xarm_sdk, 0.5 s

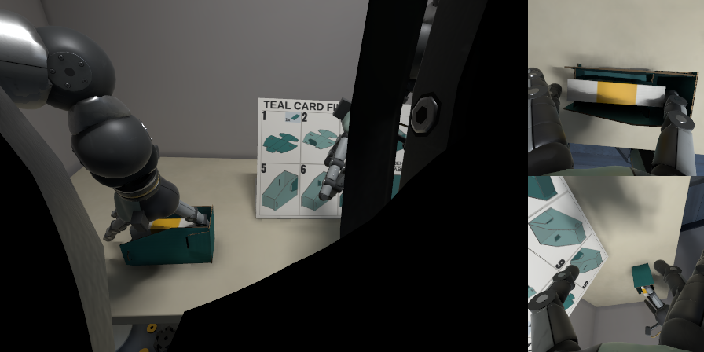R 502 31 180, 8 33 -94, -98 21 -1, 102, tips 0 -60 145, 23 103 129, 0 59 146, -23 102 129. L 454 348 78, 42 4 -91, 9 -100 0, 126, tips 0 75 145, 23 -94 137, 0 -80 144, -23 -94 136. Base. Camera 101 178 409, 86 -4 -52, -1 -100 6
right.set_servo_cartesian([502.1, 31.0, 179.7, -179.5, 19.7, -101.7])
right.set_gripper_position(685)
right.move_thumb(0.0, -60.4, 145.2)
right.move_index(23.0, 102.8, 129.0)
right.move_middle(0.0, 58.8, 146.4)
right.move_ring(-23.0, 102.5, 129.4)
left.set_servo_cartesian([453.8, 347.6, 78.4, -180.0, -24.9, 5.3])
left.set_gripper_position(850)
left.move_thumb(0.0, 75.3, 145.0)
left.move_index(23.0, -93.7, 136.7)
left.move_middle(0.0, -80.1, 144.3)
left.move_ring(-23.0, -94.2, 135.7)
base.move(0.0, 0.0, 0.0)

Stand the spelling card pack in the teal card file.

right.set_servo_cartesian([502.0, 31.2, 179.8, -179.5, 19.8, -101.7])
right.set_gripper_position(687)
right.move_thumb(0.0, -60.8, 145.1)
right.move_index(23.0, 102.7, 129.1)
right.move_middle(0.0, 58.6, 147.2)
right.move_ring(-23.0, 101.6, 130.1)
left.set_servo_cartesian([453.8, 347.0, 90.9, -180.0, -25.0, 5.3])
left.set_gripper_position(848)
left.move_thumb(0.0, 75.5, 145.4)
left.move_index(23.0, -94.6, 135.9)
left.move_middle(0.0, -79.4, 144.9)
left.move_ring(-23.0, -93.8, 135.8)
base.move(-0.1, 0.0, 0.0)
